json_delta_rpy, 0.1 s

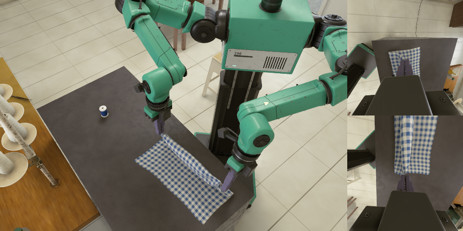R 354 -318 102, 0 0 -100, 75 -66 0, 2. L 531 -95 100, 21 -19 -96, 73 -62 28, 1. Camera 888 -207 872, -61 -7 -79, -12 99 0

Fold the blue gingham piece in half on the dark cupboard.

{"right": {"position": {"x": 2.4, "y": -2.6, "z": -1.9}, "grip": 0.00}, "left": {"position": {"x": 2.1, "y": -1.7, "z": -1.9}, "rotation": {"roll": -0.2, "pitch": -0.3, "yaw": 0.0}, "grip": 0.00}}
